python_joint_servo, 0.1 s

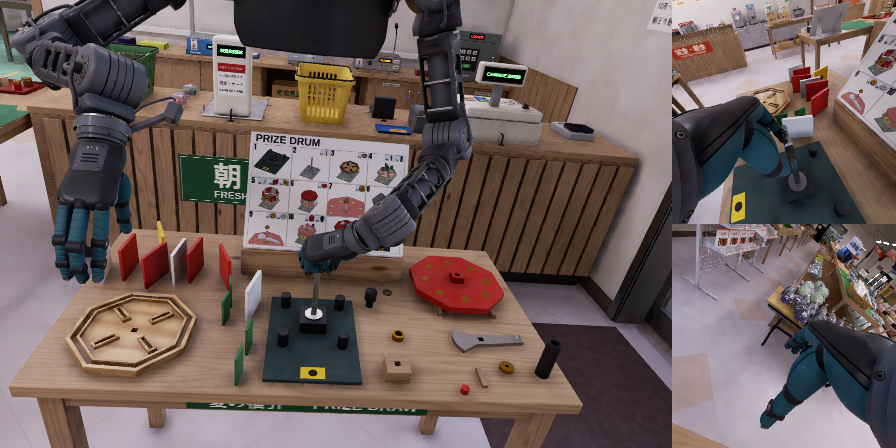R joints 39 47 -48 102 34 -68 44, 594 -249 1174, 0 0 -100, 100 0 0, 96, tips 15 -12 123, 21 106 124, 4 106 125, -13 107 122. L joints 7 19 -35 88 65 -80 -55, 314 47 974, -39 -5 -92, -3 100 -4, 17, tips 15 -24 124, 15 -70 125, 7 -43 71, -10 -41 65. Torso joints 645. Base. Camera 1124 -11 1516, -88 9 -47, 5 99 10
right.servo_j([0.684, 0.828, -0.842, 1.779, 0.593, -1.189, 0.769])
right.gripper.move(0.096)
right.move_thumb(0.015, -0.012, 0.123)
right.move_index(0.021, 0.106, 0.124)
right.move_middle(0.004, 0.106, 0.125)
right.move_ring(-0.013, 0.107, 0.122)
left.servo_j([0.117, 0.329, -0.602, 1.541, 1.132, -1.399, -0.969])
left.gripper.move(0.017)
left.move_thumb(0.015, -0.024, 0.124)
left.move_index(0.015, -0.070, 0.125)
left.move_middle(0.007, -0.043, 0.071)
left.move_ring(-0.010, -0.041, 0.065)
torso.move(0.645)
base.move(0.000, 0.000, 0.000)

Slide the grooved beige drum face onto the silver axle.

left.servo_j([0.145, 0.326, -0.597, 1.541, 1.141, -1.422, -0.954])
left.move_thumb(0.016, -0.024, 0.124)
left.move_middle(0.007, -0.043, 0.073)
left.move_ring(-0.010, -0.041, 0.066)
